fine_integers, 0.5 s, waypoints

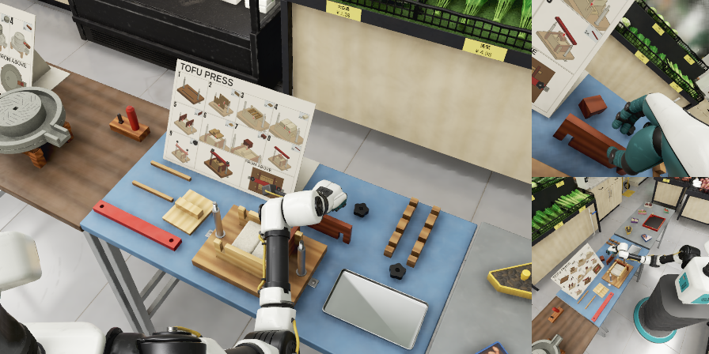R 567 -443 91, 15 -8 -99, 85 -49 17, 26, tips 15 26 124, 24 67 125, 6 68 125, -10 40 66, -21 39 59. Base. Camera -284 -354 1228, 65 4 -76, 1 -100 -4
56750,-44327,9146,25930,14956,1315,2614,1496,2633,12416,2415,6707,12525,633,6788,12531,-984,4002,6562,-2107,3880,5928,0,0,0

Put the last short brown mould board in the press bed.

56809,-44431,6704,25859,14912,1290,3146,1496,2333,12415,2415,7007,12525,633,7088,12531,-989,3998,6566,-2157,3880,5939,-1,-1,3
